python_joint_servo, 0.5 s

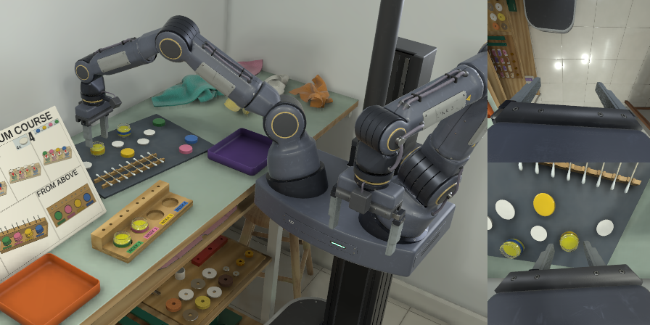R joints 52 40 -31 62 15 63 3, 253 -723 58, 0 0 -100, 99 16 0, 58. L joints -13 8 1 100 -20 78 19, 396 203 264, 0 0 -100, 0 100 0, 110. Torso joints 505. Base. Camera 1292 570 977, -69 -50 -52, -61 79 5
right.servo_j([0.906, 0.693, -0.537, 1.083, 0.260, 1.104, 0.054])
right.gripper.move(0.058)
left.servo_j([-0.227, 0.145, 0.019, 1.745, -0.350, 1.355, 0.340])
left.gripper.move(0.110)
torso.move(0.505)
base.move(0.000, 0.000, 0.000)

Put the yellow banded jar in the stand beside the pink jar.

right.servo_j([0.919, 0.734, -0.524, 1.095, 0.273, 1.052, 0.048])
